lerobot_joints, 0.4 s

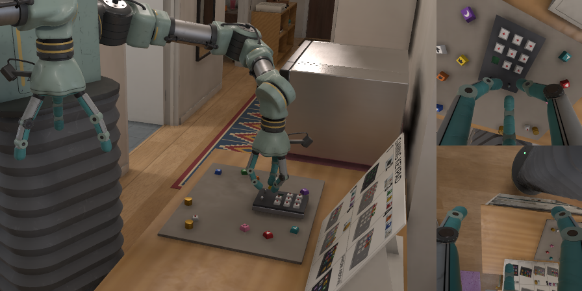R joints 109 39 -89 130 -106 111 146, 352 -144 320, 0 0 -100, 0 100 0, 142, tips 0 -82 147, 71 41 147, -71 41 147. L joints 68 64 -85 103 -131 93 -1, 442 384 76, 0 0 -100, 97 -23 0, 27, tips 0 22 146, 19 -11 147, -19 -11 147. Torso joints 502. Base. Camera 1136 -648 690, -59 71 -38, 76 65 4
{"right_j1.pos": 108.6, "right_j2.pos": 39.1, "right_j3.pos": -88.5, "right_j4.pos": 130.2, "right_j5.pos": -106.4, "right_j6.pos": 110.5, "right_j7.pos": 145.7, "right_grip.pos": 100, "right_thumb_x.pos": 0.0, "right_thumb_y.pos": -81.8, "right_thumb_z.pos": 146.7, "right_index_x.pos": 70.7, "right_index_y.pos": 40.7, "right_index_z.pos": 146.7, "right_middle_x.pos": -70.8, "right_middle_y.pos": 40.7, "right_middle_z.pos": 146.7, "left_j1.pos": 67.8, "left_j2.pos": 64.5, "left_j3.pos": -84.8, "left_j4.pos": 103.5, "left_j5.pos": -130.9, "left_j6.pos": 92.8, "left_j7.pos": -0.7, "left_grip.pos": 19, "left_thumb_x.pos": 0.0, "left_thumb_y.pos": 21.9, "left_thumb_z.pos": 146.4, "left_index_x.pos": 18.5, "left_index_y.pos": -11.0, "left_index_z.pos": 146.8, "left_middle_x.pos": -18.6, "left_middle_y.pos": -10.9, "left_middle_z.pos": 146.6, "t1.pos": 502.0, "forward.pos": 0.0, "left.pos": 0.0, "turn_left.pos": 0.0}

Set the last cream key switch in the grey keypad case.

{"right_j1.pos": 108.7, "right_j2.pos": 39.0, "right_j3.pos": -88.5, "right_j4.pos": 130.1, "right_j5.pos": -106.3, "right_j6.pos": 110.6, "right_j7.pos": 145.6, "right_grip.pos": 100, "right_thumb_x.pos": 0.0, "right_thumb_y.pos": -81.8, "right_thumb_z.pos": 146.7, "right_index_x.pos": 70.7, "right_index_y.pos": 40.7, "right_index_z.pos": 146.8, "right_middle_x.pos": -70.7, "right_middle_y.pos": 40.7, "right_middle_z.pos": 146.8, "left_j1.pos": 66.4, "left_j2.pos": 59.5, "left_j3.pos": -85.7, "left_j4.pos": 117.9, "left_j5.pos": -138.0, "left_j6.pos": 97.8, "left_j7.pos": 19.0, "left_grip.pos": 20, "left_thumb_x.pos": 0.0, "left_thumb_y.pos": 21.9, "left_thumb_z.pos": 146.4, "left_index_x.pos": 19.1, "left_index_y.pos": -11.4, "left_index_z.pos": 146.8, "left_middle_x.pos": -19.1, "left_middle_y.pos": -11.2, "left_middle_z.pos": 146.5, "t1.pos": 501.6, "forward.pos": 0.1, "left.pos": 0.2, "turn_left.pos": 0.0}
